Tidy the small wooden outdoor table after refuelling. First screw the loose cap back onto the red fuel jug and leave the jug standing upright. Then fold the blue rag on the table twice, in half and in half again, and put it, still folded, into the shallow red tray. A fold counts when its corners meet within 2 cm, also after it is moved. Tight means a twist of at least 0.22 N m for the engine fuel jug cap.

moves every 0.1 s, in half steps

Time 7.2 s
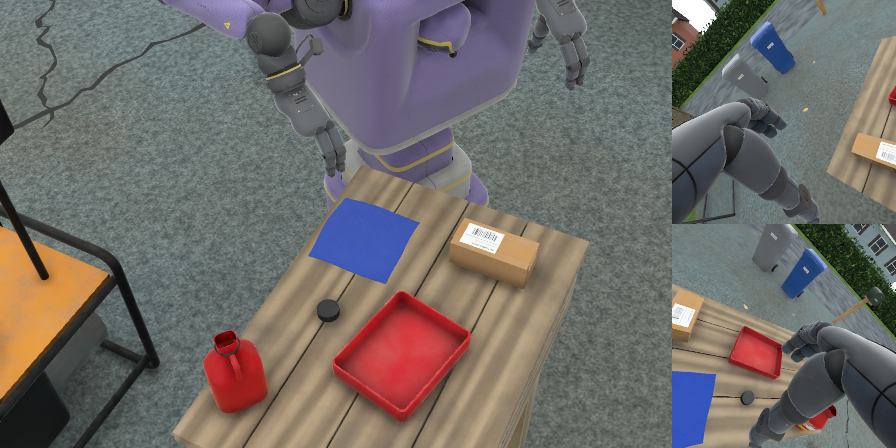C549 R475746509500600501552501415083t517489604i526592607m507592607e405694576 L572728535501600499448501586082t517511604i526408607m507408607e619698602

R500498503t500501500i500499500m500499500 L501498504
R500508497500498500500t500511501i500488500m500488500
R499524490500494500500
R497548479500490500500t500508501i500489500m500489500 L500498503
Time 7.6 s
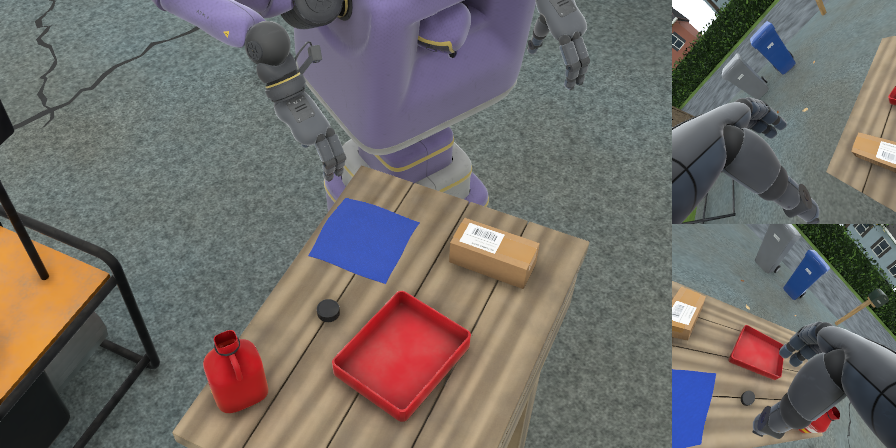C549 R475750507500600501555501416068t517498605i526582607m507582607e404696574 L572728535501600500448501586082t517511604i526408607m507408607e619698602

R498572467500486500500t500505500i500496500m500496500
R498588459497484500500t500505501i500498500m500499500
R497598454497482500500t500514501i500493500m500497500
R496600453500482500500t500506501i500496500m500498500
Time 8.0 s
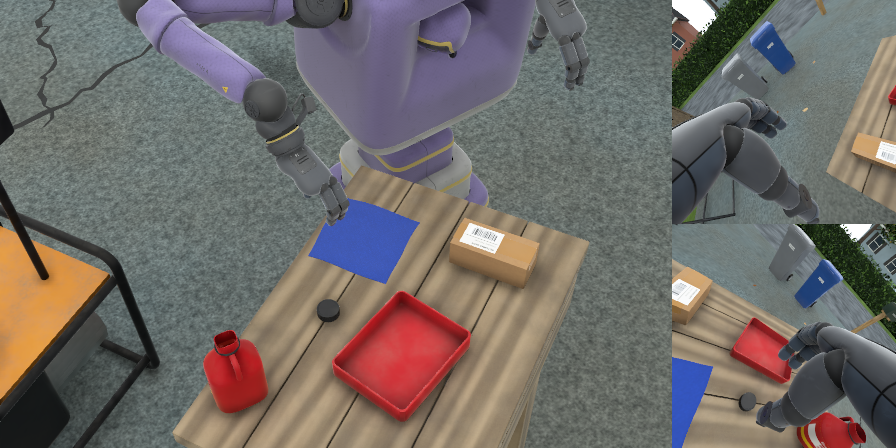C549 R474771497500600501565501424055t517507606i526577607m507577607e404706564 L572728535501600500448501586082t517511604i526408607m507408607e619698602

R496600453500482500500t500511500i500491500m500495500
R495594456497482500500t500494499i500501500m500501500
R497584460497484500500i500502500
R498570467499486501500
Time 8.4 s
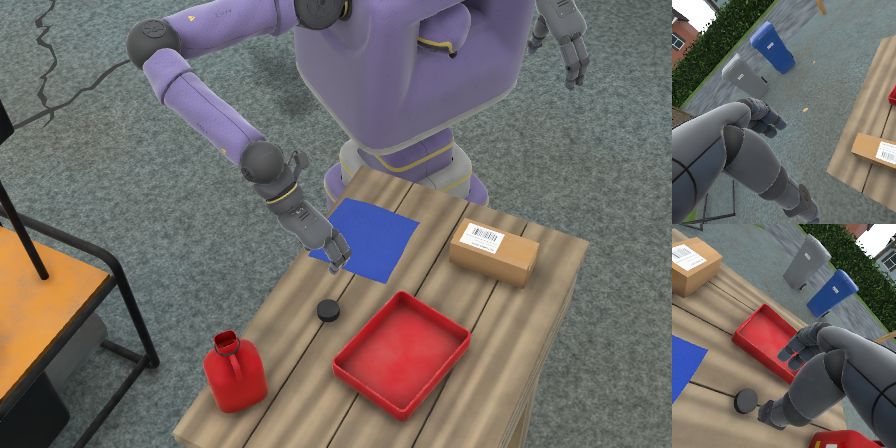C549 R473792487500600500574500433056t517505606i526577607m507577607e406722553 L572728535501600500448501586082t517511604i526408607m507408607e619698602

R497556476500488500500
R498540483499492499500
R501528489497494500500
R500516494
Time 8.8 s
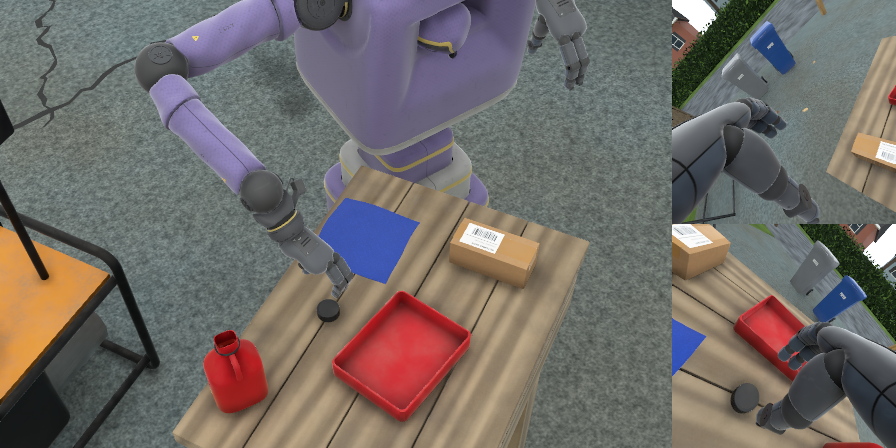C549 R473801483500600500578500438059t517503606i526577607m507577607e408731549 L572728535501600500448501586082t517511604i526408607m507408607e619698602

hold
hold
R500496503
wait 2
R501494504
R501492504
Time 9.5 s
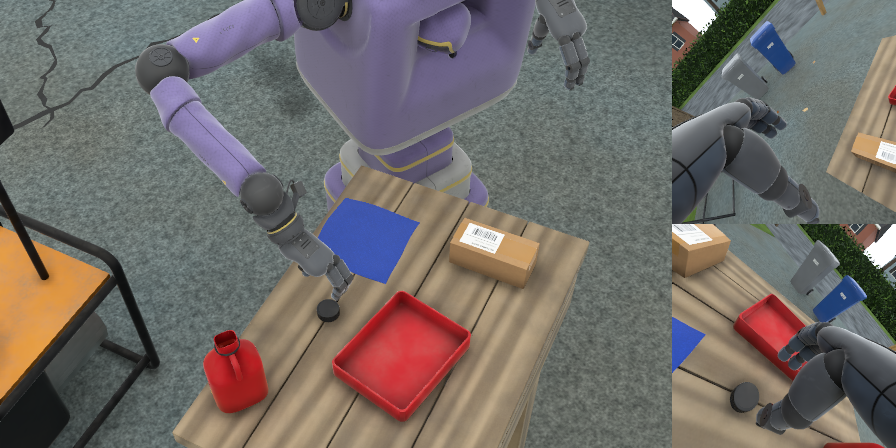C549 R473801483500600500578500438059t517503606i526577607m507577607e408732549 L572728535501600500448501585082t517511604i526408607m507408607e619698602

hold
hold
hold
R500516503
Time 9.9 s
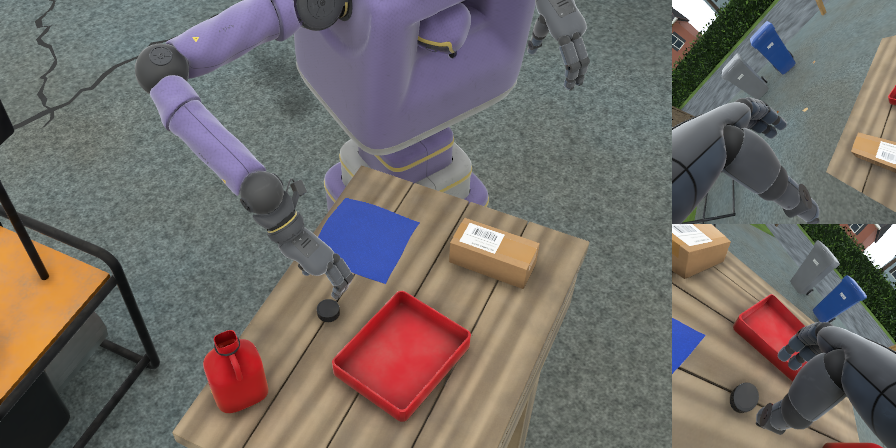C549 R473801483500600499578500438059t517503606i526577607m507577607e408732549 L572728535501600500448501586082t517511604i526408607m507408607e619698602

R501536504
R501556504
R500564503500500500500
R500564503
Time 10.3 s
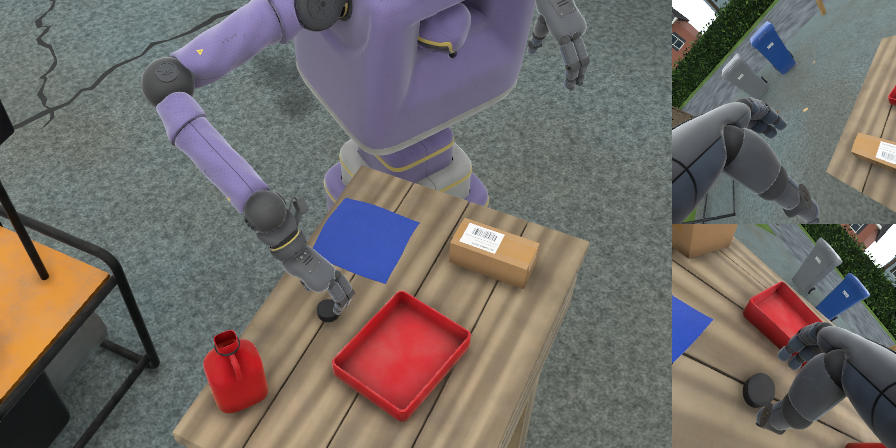C549 R472814483500600500578500438059t517503606i526577607m507577607e409738548 L572728535501600500448501586082t517511604i526408607m507408607e619698602

R501552504
R503538503
R500524503
R500510503
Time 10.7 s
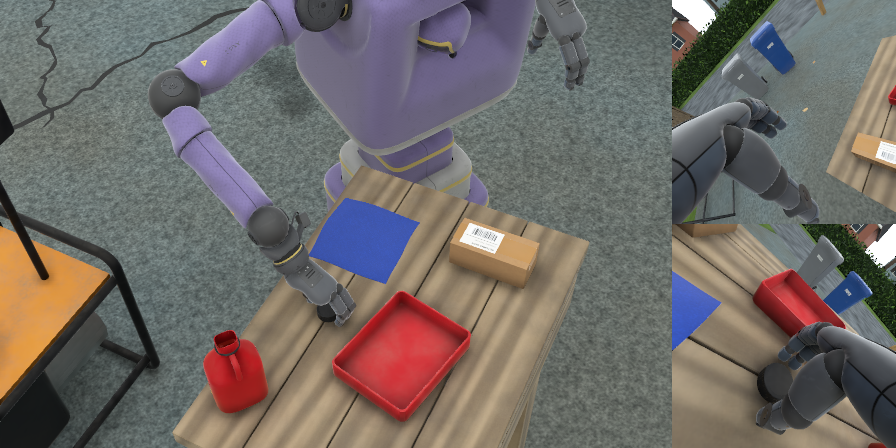C549 R472822484500600500578500438059t517503606i526577607m507577607e411744547 L572728535501600500448501586082t517511604i526408607m507408607e619698602

hold
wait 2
R501496501t500506500i500495500m500495500
hold
R503496503
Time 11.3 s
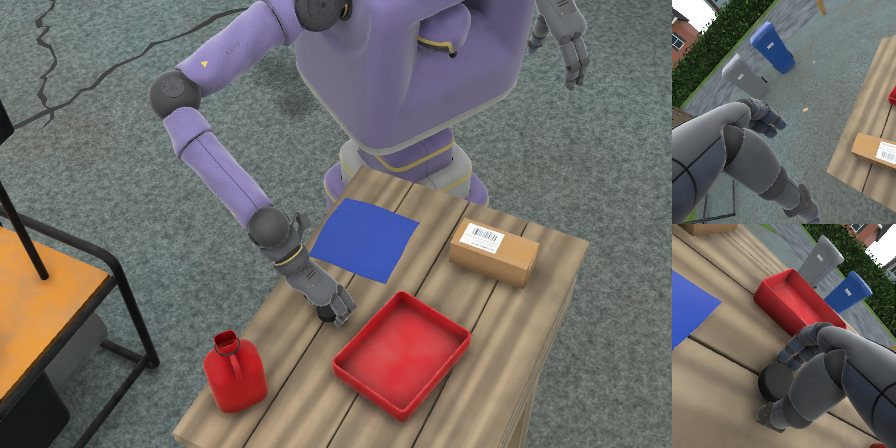C549 R473822483500600500578500438053t517506606i526574607m507574607e411745547 L572728535501600500448501586082t517511604i526408607m507408607e619698602

Rt500505500i500495500m500495500
Rt500504500i500495500m500495500
Rt500504500i500495500m500495500
Rt500504500i500495500m500495500
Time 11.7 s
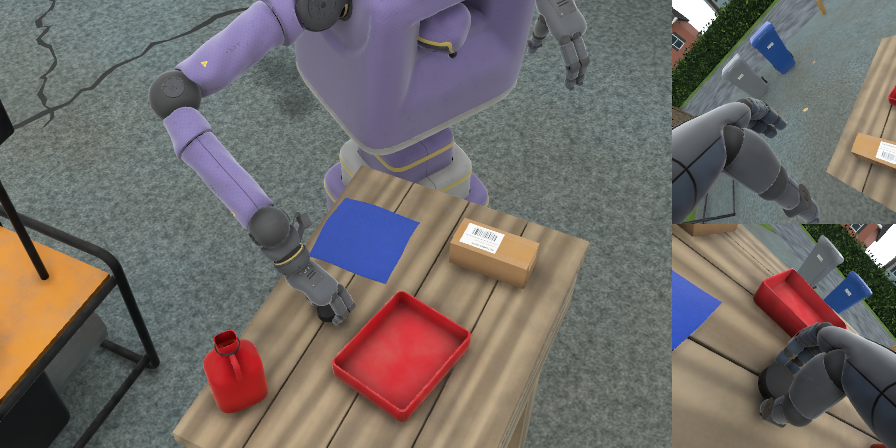C549 R473822484500600500578500438042t517511606i526569607m507569607e411745547 L572728535501600500448501586082t517511604i526408607m507408607e619698602

Rt500504500i500495500m500495500
Rt500504500i500494500m500494500
Rt500499500i500499500m500494500
Rt500501500i500499500m500499500
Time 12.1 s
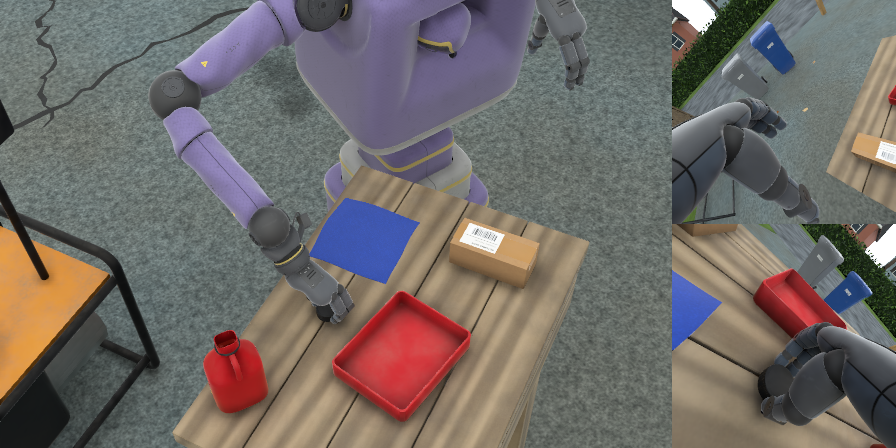C549 R473822484500600500578500438037t517512606i526565607m507565607e411745547 L572728535501600500448501586082t517511604i526408607m507408607e619698602

R501492501t501512499i500493498m500497499
R501478499t502523496i500487496m500493498
R503458495500504500500t502529492i500482493m500490497
R514442480500518500500i500482493
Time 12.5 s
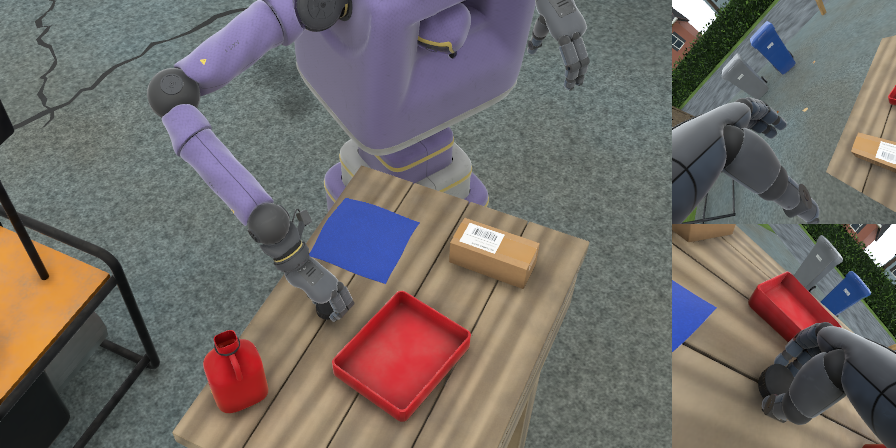C549 R473818483500600500577500437033t517515606i526564607m507564607e410743547 L572728535501600500448501586082t517511604i526408607m507408607e619698602

R525434459500536500500t503528492i500480493m500488497
R535436437500554500500
R539440420500566500500
R526440415500572500500
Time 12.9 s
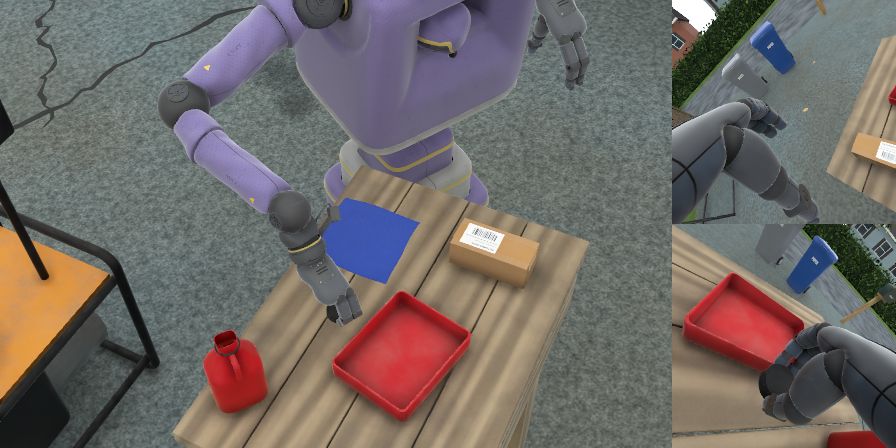C549 R480805469500600500549500413033t516515606i526563607m507563607e416749542 L572728535501600500448501585082t517511604i526408607m507408607e619698602

R508438418500572500500
R482432425499574499500
R460428431500574500500
R444424434500572500500
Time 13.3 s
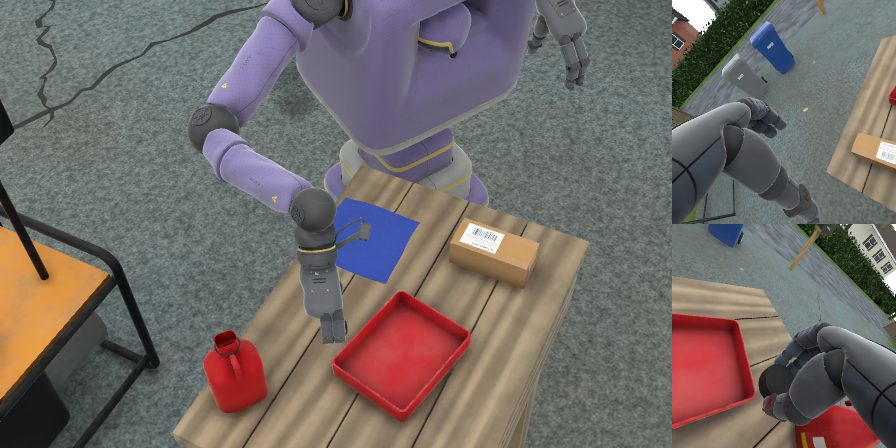C549 R476791451500600500496500400033t516515606i526563607m507563607e429755533 L572728535501600500448501586082t517511604i526408607m507408607e619698602

R440424438500572500500
R434426447500572500500
R430430458499572501500
R422440478500572503500
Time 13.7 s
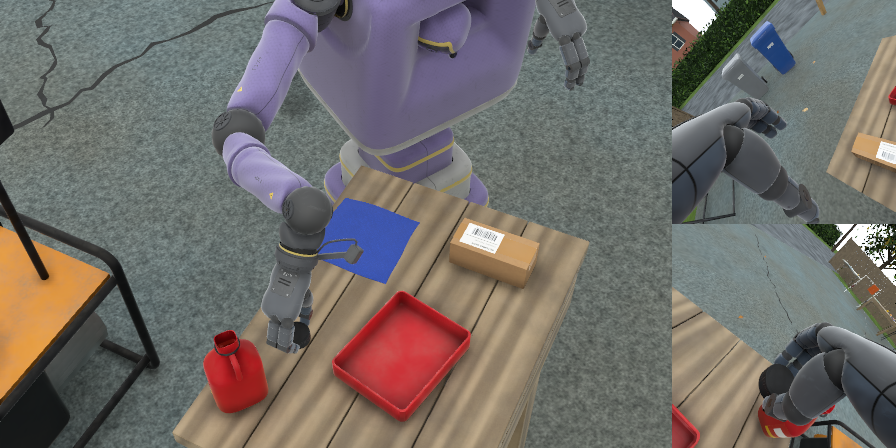C549 R462776439501600500444500417033t516515606i526563607m507563607e441750525 L572728535501600500448501585082t517511604i526408607m507408607e619698602

R417450497501570501500
R416460514500564500500
R422468524499556501500
R432476526500546503500e496478498
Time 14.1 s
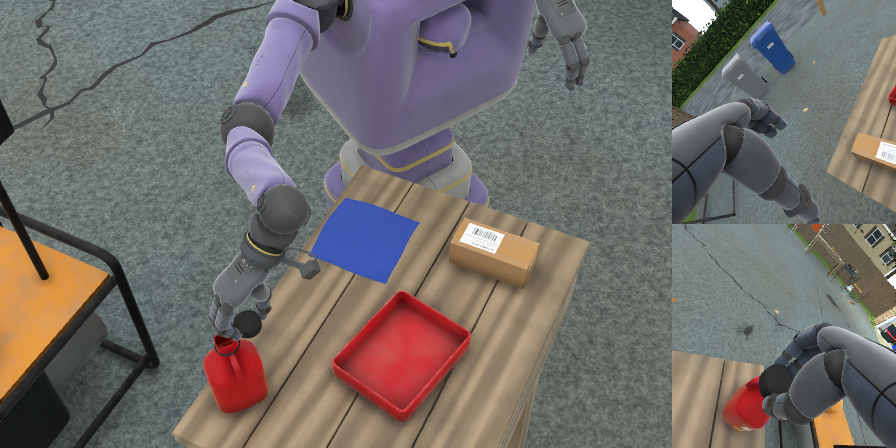C549 R444767440500600500411500454033t516515606i526563607m507563607e444744522 L572728535501600500448501586082t517511604i526408607m507408607e619698602

R448482522500536500500
R462486518500526500500
R475488514500518500500
R487492509
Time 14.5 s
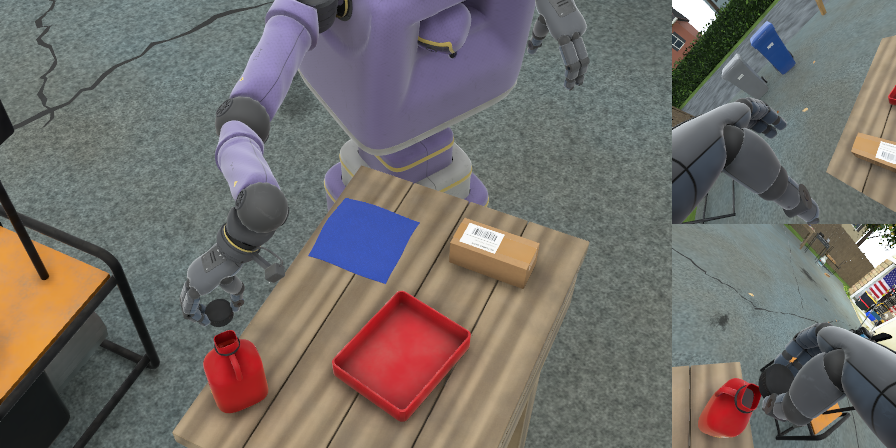C549 R435764443500600500404500474033t516515606i526563607m507563607e443741522 L572728535501600500448501586082t517511604i526408607m507408607e619698602

hold
hold
hold
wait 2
R504498504
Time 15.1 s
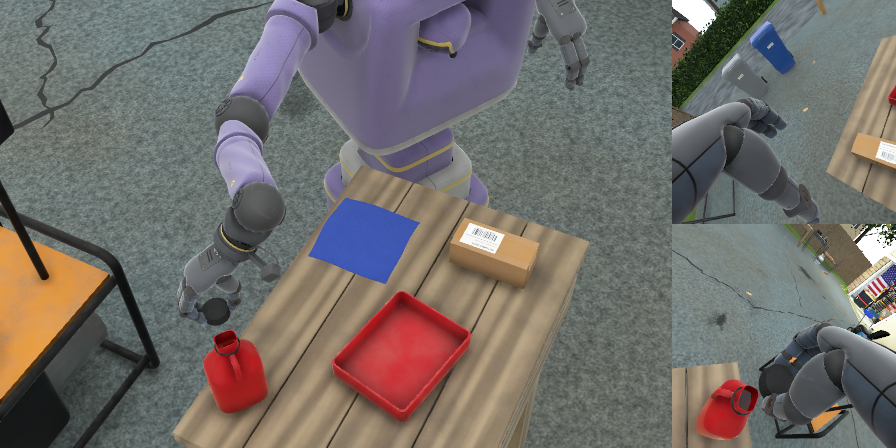C549 R434764443500600500403500474033t516515606i526563607m507563607e443741522 L572728535501600500448501586082t517511604i526408607m507408607e619698602

hold
hold
hold
R498510504502502496500
R497526503503502492500
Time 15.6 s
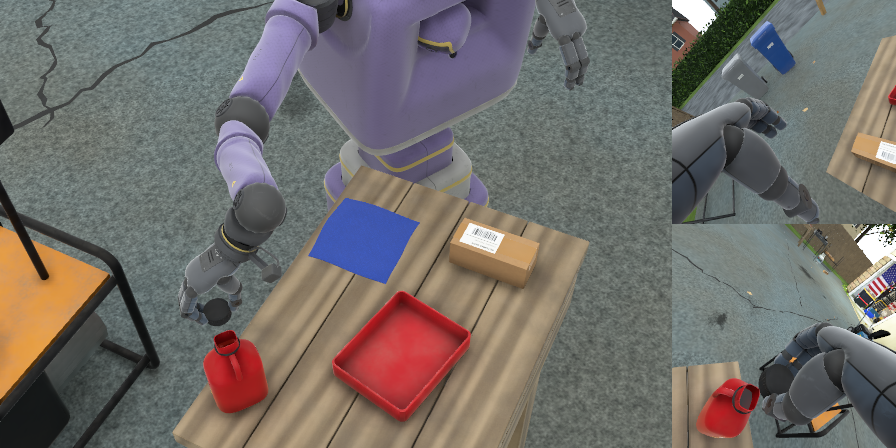C549 R435765444501600501403502475033t516515606i526563607m507563607e443741522 L572728535501600500448501586082t517511604i526408607m507408607e619698602

R496540501505500488500
R494548502505498485500
R494546502504500486500
R494538502503500489500
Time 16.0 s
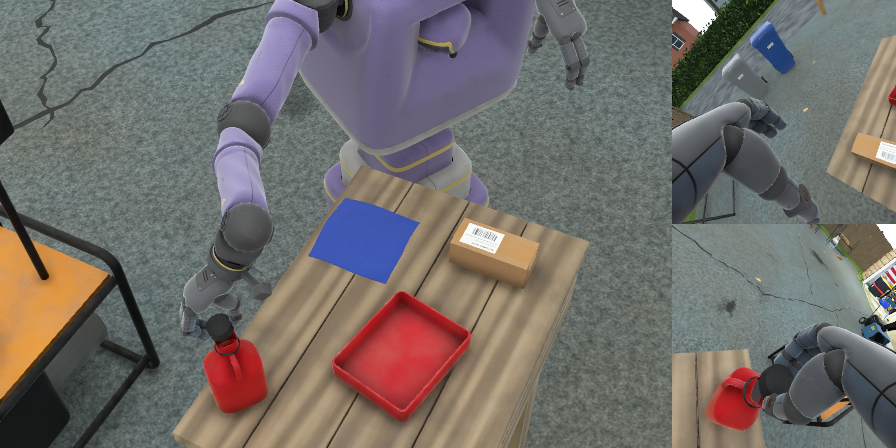C549 R434776443511599504404512475033t516515606i526563607m507563607e443744523 L572728535501600500448501586082t517511604i526408607m507408607e619698602

R497526503503500492500
R500516503502500493500
R500510503
R501508504
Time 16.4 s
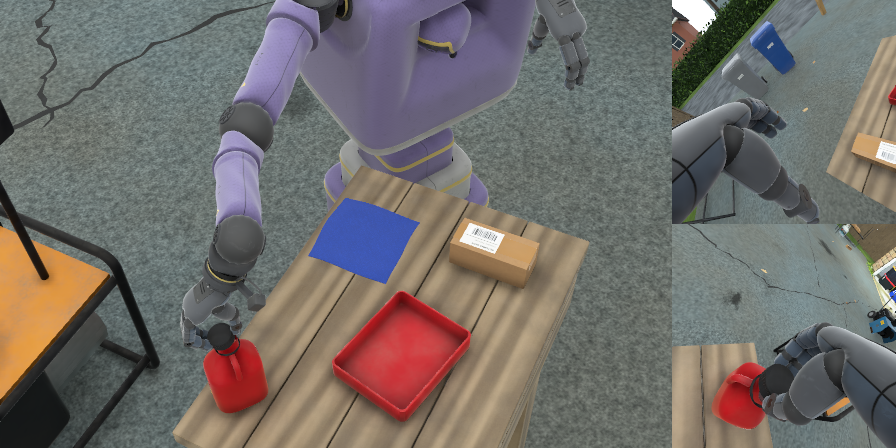C549 R433781443517598506405518475033t516515606i526563607m507563607e444745523 L572728535501600500448501586082t517511604i526408607m507408607e619698602

R502502506
R505496506
R509494508500500503500
R514496509497500505500
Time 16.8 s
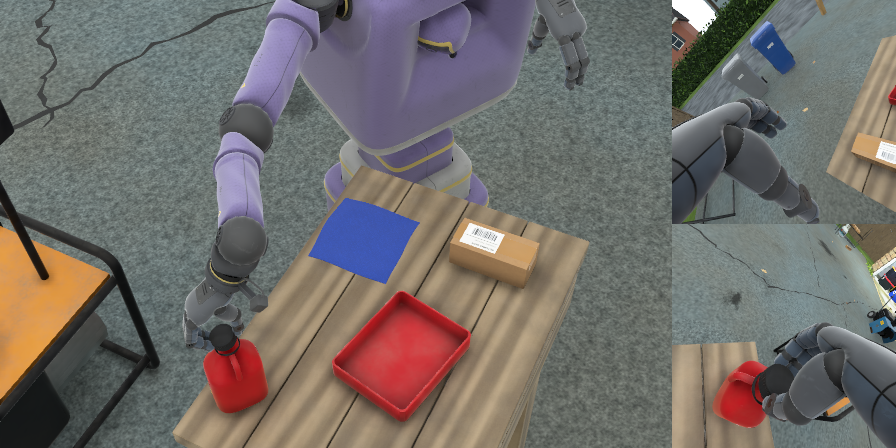C549 R434781443516599506405517475033t516515606i526563607m507563607e444745523 L572728535501600500448501586082t517511604i526408607m507408607e619698602

R509496508495500510500
R505496506495500512500
R505498506492500515500
R505498506492500515500
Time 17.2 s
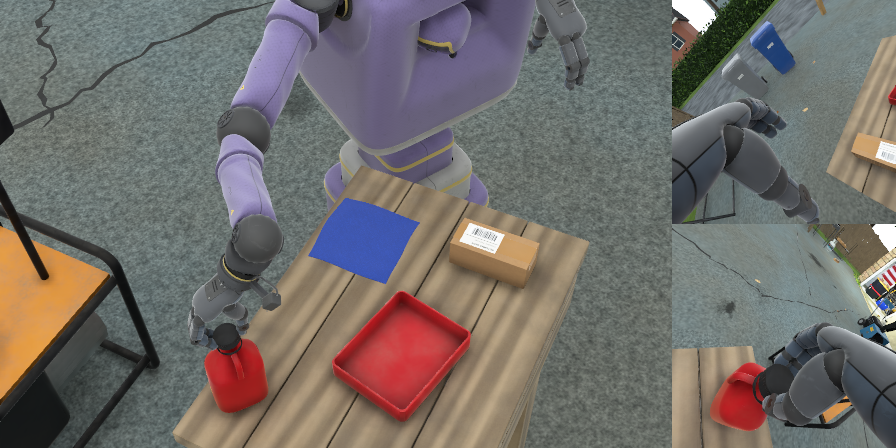C549 R435782444507600502404507474033t516515606i526563607m507563607e442748524 L572728535501600500448501586082t517511604i526408607m507408607e619698602

R502498506495500510500
R502500506498500504500
hold
hold
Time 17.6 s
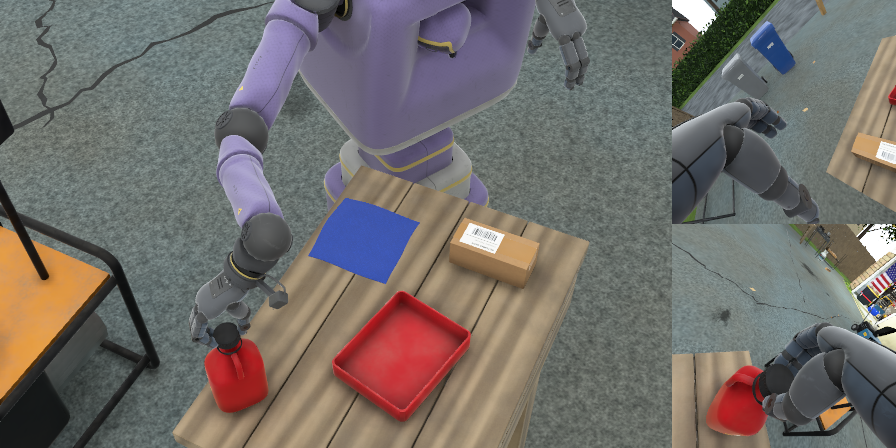C549 R436781444502600499403502474033t516515605i526563607m507563607e441749525 L572728535501600500448501586082t517511604i526408607m507408607e619698602

R499496501505500490500t505528492
R499494501510498481500
R500494503505492485500
R500494506500488497500
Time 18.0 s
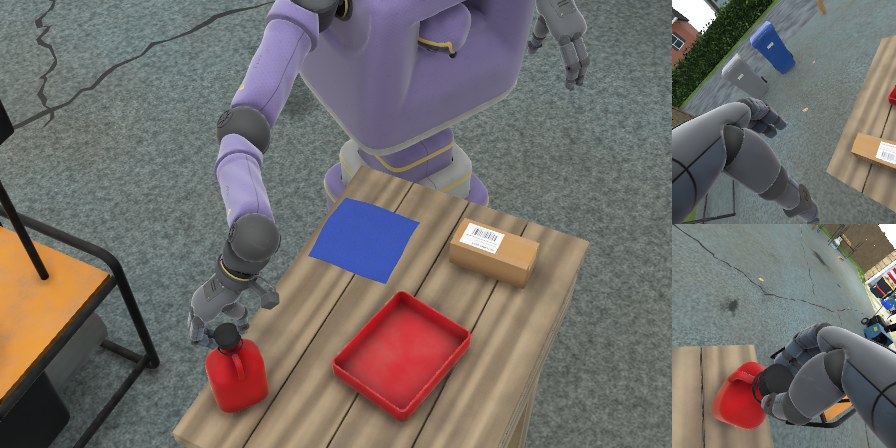C549 R436781444511599504405512472033t518515606i526563607m507563607e442748524 L572728535501600500448501586082t517511604i526408607m507408607e619698602

R500498506495490510500
R505500506491496516500
R505498506492500512500
hold
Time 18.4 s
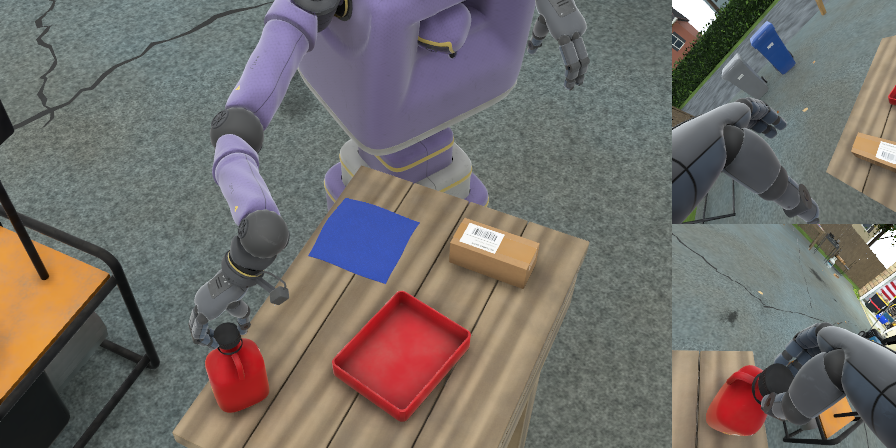C549 R436781444503600499405502468033t518515606i526563607m507563607e439750526 L572728535501600500448501586082t517511604i526408607m507408607e619698602

hold
hold
Rt502528492
R500496503502500496500
